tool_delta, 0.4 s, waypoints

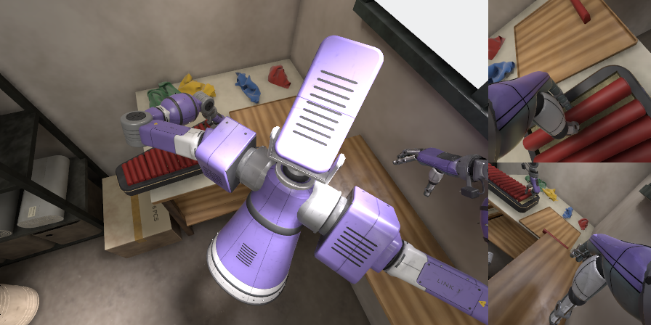R 500 634 325, 0 100 0, -43 0 90, 96, tips 15 -12 123, 21 106 124, 4 106 125, -13 107 122. L -130 924 692, -32 93 -16, -82 -36 -44, 11, tips 15 -29 124, 15 -65 125, 7 -45 63, -10 -43 56. Base. Camera 1006, 0 86 51, 100 0 0

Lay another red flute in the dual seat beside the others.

R500500500500500501500 L501498505500500500489t502492498i501508498m500500500r500501500 B499500500
